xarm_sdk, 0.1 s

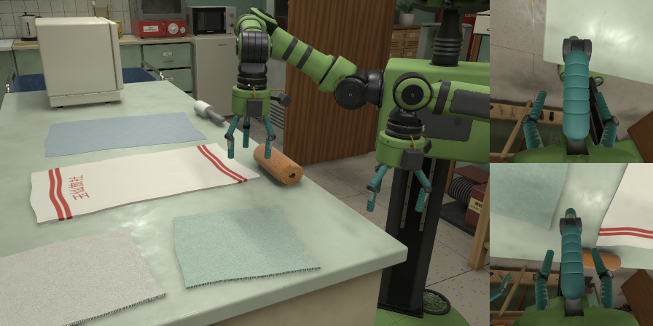R 390 -398 127, 3 -4 -100, -6 -100 4, 80. L 422 -87 66, 5 -5 -100, -6 -100 5, 102. Camera 1226 -96 466, -87 -32 -38, -35 94 0
right.set_servo_cartesian([389.9, -397.7, 126.6, 177.9, -1.9, -3.2])
right.set_gripper_position(668)
left.set_servo_cartesian([421.7, -86.8, 66.3, 177.3, -3.1, -3.1])
left.set_gripper_position(850)

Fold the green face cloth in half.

right.set_servo_cartesian([455.5, -414.1, 120.0, 174.7, -6.6, -8.8])
right.set_gripper_position(617)
left.set_servo_cartesian([446.0, -137.9, 76.3, 172.7, -9.2, -8.2])
left.set_gripper_position(600)
